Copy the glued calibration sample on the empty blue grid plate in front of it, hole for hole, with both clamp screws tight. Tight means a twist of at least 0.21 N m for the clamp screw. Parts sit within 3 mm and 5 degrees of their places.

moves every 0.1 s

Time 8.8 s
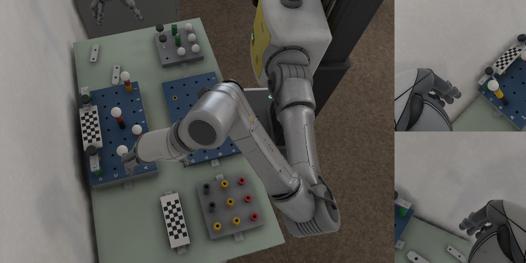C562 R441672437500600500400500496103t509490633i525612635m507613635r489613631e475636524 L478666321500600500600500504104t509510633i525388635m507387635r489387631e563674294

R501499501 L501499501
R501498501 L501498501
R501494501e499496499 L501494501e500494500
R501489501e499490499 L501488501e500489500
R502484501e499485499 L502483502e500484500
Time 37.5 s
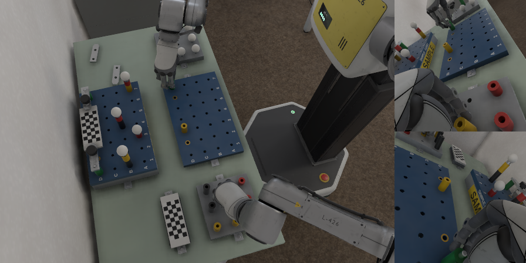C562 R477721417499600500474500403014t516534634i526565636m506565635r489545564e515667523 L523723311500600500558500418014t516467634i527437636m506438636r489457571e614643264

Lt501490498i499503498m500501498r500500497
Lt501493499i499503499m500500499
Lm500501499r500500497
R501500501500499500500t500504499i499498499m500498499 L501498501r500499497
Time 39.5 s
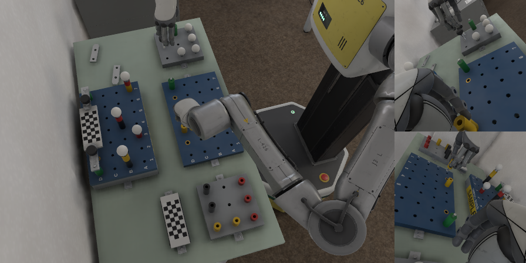C562 R477703450499600500484500401033t514526634i525575636m506575636r489543571e529638549 L496709367501600500553500415012t516465634i526436636m506437635r489455564e567662285

R502501552501496499500 L478504550500502501500t500494499
R501503550501497500500 L479507547t500494499
R501507542500497500500 L482512540t500494499
R502512533500497499500 L486516531501501501500t500494498
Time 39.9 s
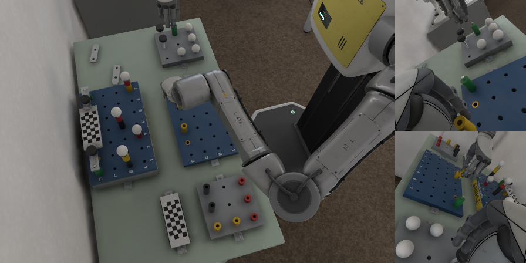C562 R478704474499600499490499401033t514526634i525575636m506575636r489543571e539629556 L485712390501600499551499414012t516465634i526436636m506437635r489455564e552667300

R501514519501498499500 L492518517t500494498
R501513506 L497516505t500494498
R502508500 L501510499t500494499
Lt500494499
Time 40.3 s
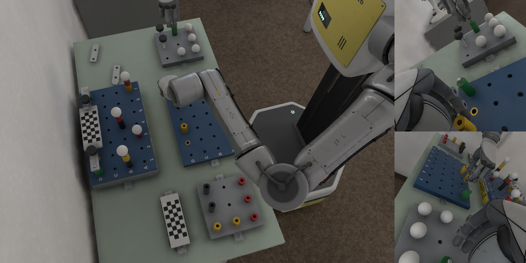C562 R478710479500600500492500400033t514526634i525575636m506575636r489543571e540631557 L482719395501600500550500414012t516465634i526436636m506437635r489455564e550671306

L502499499500500501500t500494499
R501499500 Lt500494498
L501500499t500494498
R501503499 L501501498t500494498
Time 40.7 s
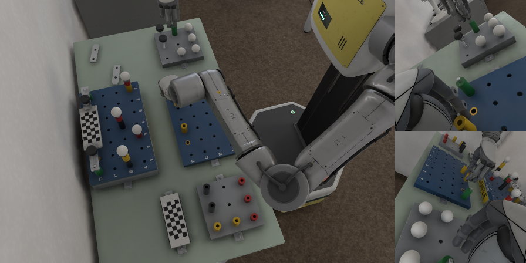C562 R478710479500600500491500400033t514526634i525575636m506575636r489543571e540631557 L482719395500600500550500414012t516465634i526436636m506437635r489455564e551671305

R501508498500500501500t501503500i500498500m500498500 L502503497t500494499
R501516498t501506500i500494500m500494500 L503503497t500494499
R501521499t501506500e494511496 L502503498t500494499
R502518500t501505500i500494500m500494500e496510497 L501504499t500494498
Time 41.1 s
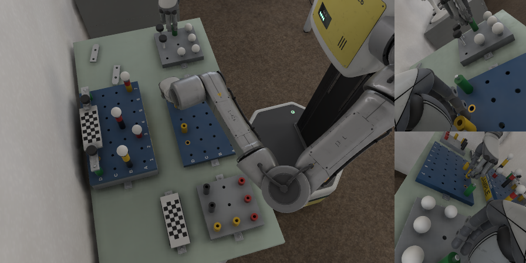C562 R478717479500600500492500400023t515531634i525570636m506570636r489543571e539634556 L483721394500600500550500414012t516465635i526436636m506437635r489455564e551672305

R501510499t501505500i500494500m500494500 L501506500t500494498
Rt501505500i500494500m500494500 L502506500t499494498
R502501499t500500499i500499500m500494500 L502507499t499494499
Rt500504499i500497499m500498499 Lt499494499
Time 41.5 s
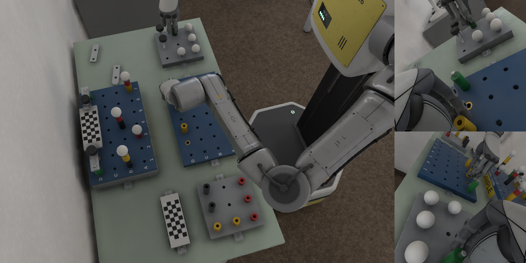C562 R478720479500600500491500400015t516533635i526566636m506564636r489543571e539636556 L483724394500600500550500414012t516465634i526436636m506437635r489455564e552674306

Rt501508498i499496498m500498498r500501497 Lt499494499
R501499500t501507499i500497499m500500499r500500497 Lt499494498
Rm500499499r500500497 Lt499494498
Rm500498499r500500497 L501499499t499494498
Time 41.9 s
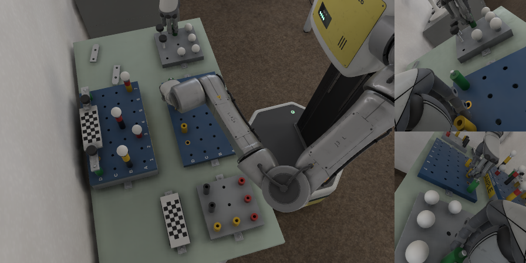C562 R478720479500600500491500400015t516534635i526566636m506565636r489544569e539636556 L483724394500600500550500414012t516465634i526436636m506437635r489455564e552674306

Lt499494499i499505499
Lt499494499
Lt499494498
R502499499 Lt499494498
R502499498 L501499498t499494498
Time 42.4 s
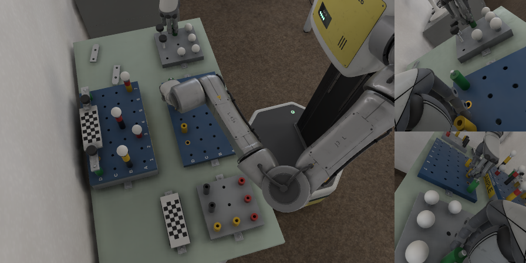C562 R478720479500600500491500400014t516534635i526566636m506565635r489544566e539636556 L483724394500600500550500414012t516465634i526436636m506437635r489455564e552674306

Ri499496499r500501499 Lt499494498
Lt499494498
Lt499494498
Rt501506498r500500499 Lt499494499
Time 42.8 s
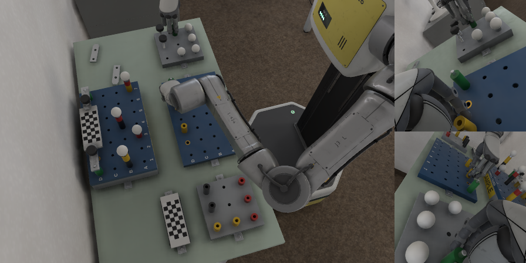C562 R478720479500600500491500400014t516534635i526566636m506565635r489545565e539636556 L483724394500600500550500414012t516465634i527436636m506437635r489455564e552674305

R501495499 L502500499500499500500t500497499i499502499m500501500
R501489499 L502500499500497500500t500500499i500501500m500501500
R501482497 Lt500501500i500499500m500499500
R502476494m500497499 L501499499t500501500
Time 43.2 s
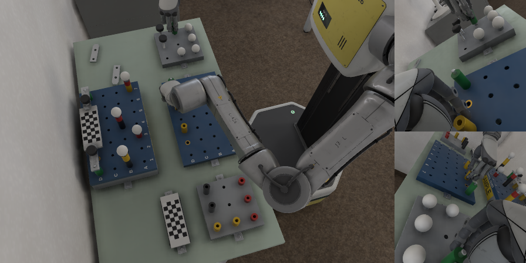C562 R478717478500600500491500400014t516534634i526566636m506565635r489545564e539634556 L483724394500600500552500415013t516465634i527435636m506437636r489455564e553674305

R503473483 L501495499500501500500i500499500m500498500
R505475467500499500500 L501488499500502500500t500501500i500499500m500498500
R507481454 L501481495500500500500t499505500i500495500m500495500
R508486447500499500500 L501476488500495500500t499508500i499492499m500491500r500501504
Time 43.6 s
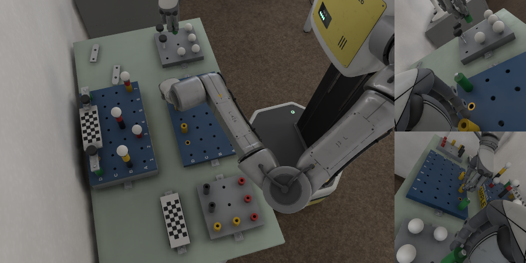C562 R479706466500600500492500400014t516534634i526566636m506565635r489545564e535634554 L483720393500600500552500414019t516468634i527432636m506434635r489455564e552672304

R509490445500499500500 L502478476500490500500t500502500i499497499m500497500
R509492444500499500500e470521474 L502485463500485500500t500503500i499498500m500497500r500501504
R509494443e469522470 L501492454500483500500t499505500i500496500m500495500r500501503
R509496443499499501500 L500495451500482500500t499509500i500492500m500491500r500501503
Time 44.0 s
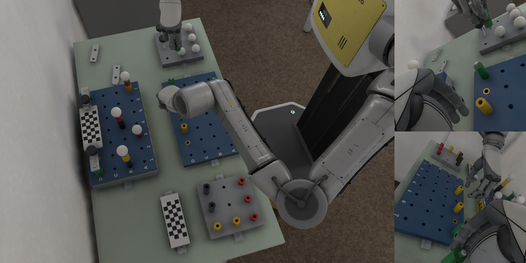C562 R483703442500600501494501400014t516534634i526566636m507565635r489545564e523643543 L483713379500600500568500427031t515474634i526426636m507427635r489456569e559670295

R509498444499498501500 L501498451500481500500t498510500i500490500m500490500
R509498444 L501499452500481500500t498510500i500490500m500490500
R509498443 L501499452500482500500t498510500i500490500m500489500
R509498444499499500500 L501500452499482500500t499508500i500492500m500491500
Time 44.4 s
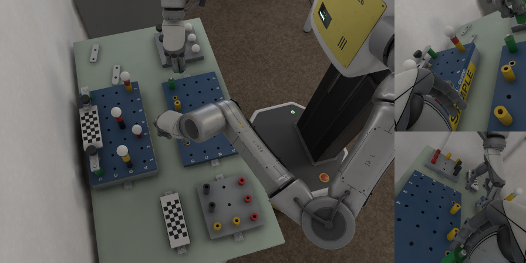C562 R486703417500600501495501400014t516534634i526566636m507565635r489545564e511653526 L483713358500600501586501448057t513486634i526413636m507413636r489457571e571670286

R509500445 L501500451499482500500t499504500m500495500
R509500444500499501500 L501499451499481500500t500501500
R508501444500499501500 L501499451499481500500
R508501445499499501500 L501500452500482500500e518496489
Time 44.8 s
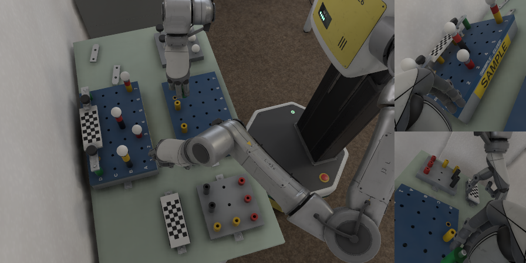C562 R489703393500600501497501400014t516534634i526566636m507565635r489545564e502660504 L483713336500600500597500474066t512490634i526409636m507408635r489457571e581670280

R508503445499499501500 L501501453500482500500e517496490
R508504446 L501502453499482500500e515498493
R508507446499499501500 L500503453499482501500e513500495
R508510447 L501506454499482500500
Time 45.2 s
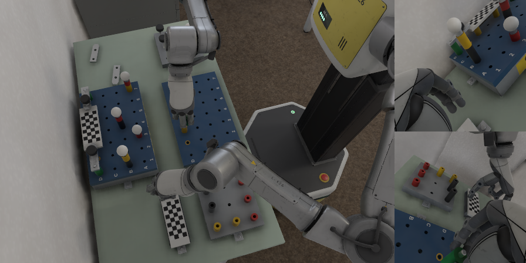C562 R492705371500600501498501400014t516534634i526566636m507565635r489545564e498664480 L483714318500600501600500498066t512490634i526409636m507408635r489457571e589668276

R507514454499499500500 L501509459499483500500
R505518464 L500512468499486500500
R504520477499499501500 L500514480499489500500
R501519490 L501515492499494500500
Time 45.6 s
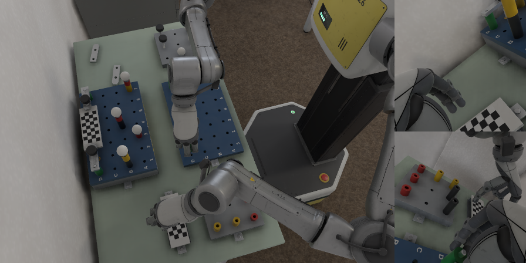C562 R495713351500600501500501400014t516534634i526566636m507565635r489545564e500668464 L483719300500600501597500523066t512490634i526409636m507408635r489457571e592671276

R500514499 L501512499499497500500
R501507502
hold
R500499501
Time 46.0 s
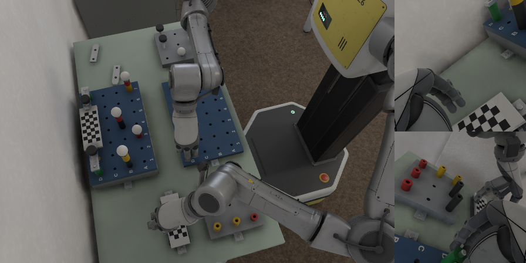C562 R495717351499600501500501400014t516534634i526566636m507565635r489545564e501671463 L483723299500600500597500525066t512490634i526409636m507408635r489457571e592673277

hold
Ri499495499r500501499
hold
R501498503 L500498503
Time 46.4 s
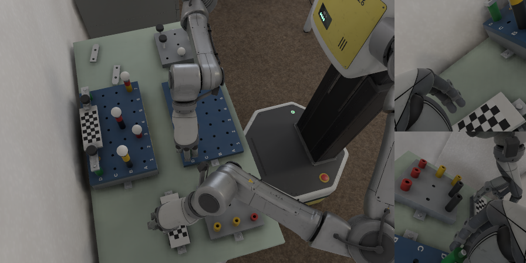C562 R495717351499600500500500400014t516534634i526565636m507565635r489546563e501671463 L483723299500600500597500525066t512490634i526409636m507408635r489457571e592673277

hold
hold
hold
R500500501 L502503501
R501501501 L503507501t500499500i500501500m500502500
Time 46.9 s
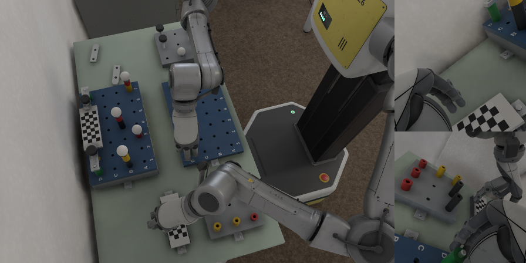C562 R495717351499600500500500400014t516534634i526565636m506565635r489546563e501671464 L483723300500600500597500525066t512490634i526409636m507408635r489457571e592673278

R501502501 L503509501t501495500i500504500m500505500
R501503501 L501508501m500505500
R501504501 L500506501500499501500t501496500i500504500m500505500
R501505501 L500504501t501496500i500505500m500505500
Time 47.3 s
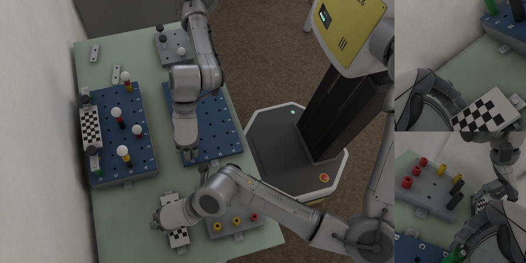C562 R495719351499600500500500400014t516534634i526565636m506565635r489546563e502671464 L483727300500600500597500526056t513486634i526413636m507414636r489457571e593675279

R501507502 L501502501t501496500i500505500m500505500
R500507502 Lt500501500i500505500m500505500
R500504502 Lt500500499i500501500m500501500
Lt500495499i500502499m500502499
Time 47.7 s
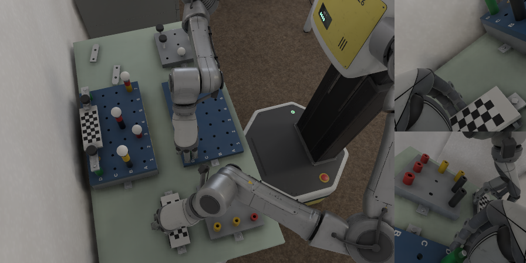C562 R495721351499600500500500400014t516534634i526565636m506564635r489546563e502673464 L483728300499600500597501526052t513486634i526417636m507418636r489457571e593676279

Lt501492499r500500497
Lt501492500i500502500m500502499
Lt500493500r500500497
Lt500494500i499503500m500503500r500500497
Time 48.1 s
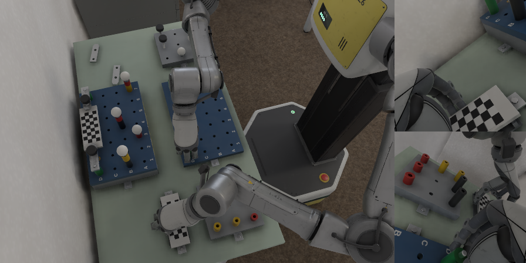C562 R495722351499600500500500400014t516534634i526565636m506564635r489546563e502673464 L483728300499600500597501526051t513484634i526417635m507417635r489457568e593676279

Rt501505499i499497499m500499500 Lt500494500
R500500501500498500500t500502500i500499500 Lr500499498
R500500501500497500500t500499500i500501500m500501500
hold
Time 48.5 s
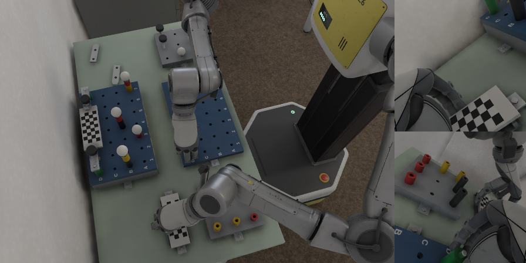C562 R494722351499600500503500400016t516533635i526566636m506565636r489546563e502672464 L483728300499600500597501526051t513484634i525417636m507417636r489456565e593676279

R501498501500501500500t500499500i500501500m500501500 Lt500494499r500499499
R501492501500502500500t500499500i500501500m500501500 L501493501
R501484501500502500500t500497500i500503500m500503500 L501486502
R501475503t499494500i500508500m500507500r500499502 L501479503
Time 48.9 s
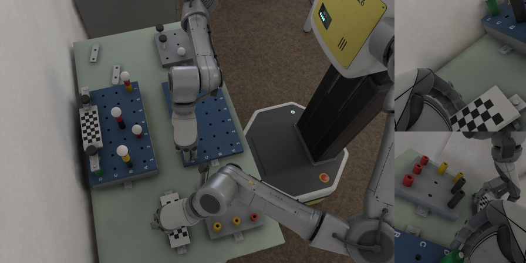C562 R494720351499600501501501400018t515532634i526567636m507566636r489546563e501671464 L483726300500600500596500526051t513484634i525417636m507417636r489455564e593675278

R501468506t499494500i500508500m500509500r500498505e491482504 L501474506
R498465518m500506500r500499505e489479515 L501471518
R496466531500499500500t500499500r500499505 L502472532
R494472543 L502476544e481499507
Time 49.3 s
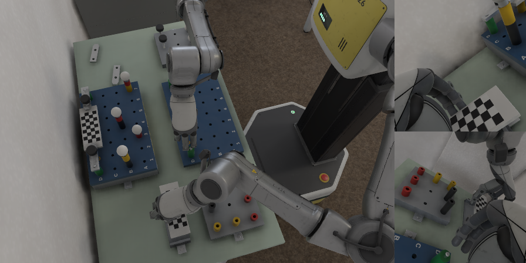C562 R494707356499600500500500400033t514526634i526575636m507575636r489544568e497664471 L483716305499600500596501526051t513484634i525417636m507417636r489455564e590672278

R493478549500498499500i500500499 L502482551e477503511
R492484552r500500501 L502487554
R492488552 L502491554
R492490552500499499500 L502493554
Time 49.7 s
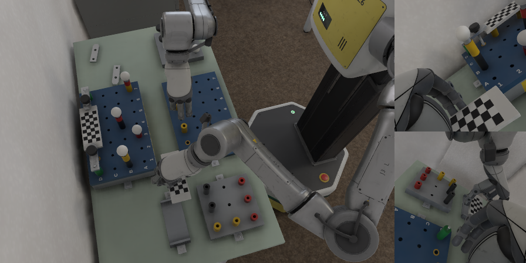C562 R490698377499600500502500400033t514526634i526575635m507575636r489543571e497658491 L484709326499600500596501526051t513484634i525417636m507417636r489455564e580675284

R493492553 L503495554
R493493554501498499500 L503495554
R493494554 L503497554e471510529
R492496554 L503498554t500494500i500503500m500504499e471508531
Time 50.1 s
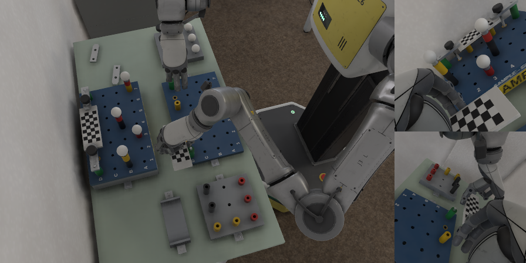C562 R487694402500600500504500400033t514526634i526576635m507575636r489543571e503652512 L485707352499600500596501526051t513484634i525417636m507417636r489455564e568681295

R492496553500499500500 L503499553t500494500e472509533
R493497553500498500500 L502501552t500494500e474510536
R493498553 L502503550t500494499e477509536
R492498553501499499500 L503507543t500494499m500503499
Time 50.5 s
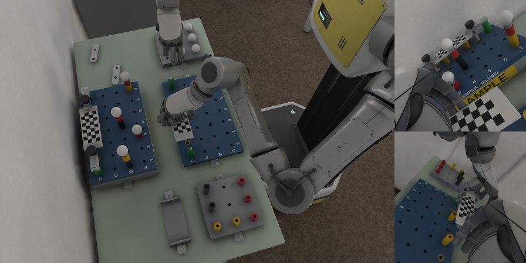C562 R483693425499600499506499400033t514526634i526576635m507575636r489543571e512645531 L485708375499600500596501526051t513484634i526417636m507417636r489455564e557685311

R493498552501499499500 L503511533t500494499
R493498550501499499500 L502513519t500494499
R493499547 L501513506t500494499
R494499542501499500500 L501509500t500494499
